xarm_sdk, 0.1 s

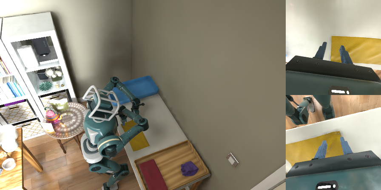R 247 157 837, 0 3 -100, -5 100 3, 44. L 387 194 839, -5 1 -100, -8 -100 0, 43. Base. Camera -37 -936 2451, 27 62 -73, 93 -36 4
right.set_servo_cartesian([246.7, 156.7, 836.6, 178.3, -0.1, -177.0])
right.set_gripper_position(337)
left.set_servo_cartesian([386.8, 194.1, 839.0, -179.9, 3.1, -4.3])
left.set_gripper_position(335)
base.move(0.0, 0.0, 0.0)

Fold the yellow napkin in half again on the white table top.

right.set_servo_cartesian([245.3, 169.3, 832.2, 177.9, 0.4, -175.6])
left.set_servo_cartesian([384.6, 192.8, 832.9, -179.9, 3.1, 1.3])
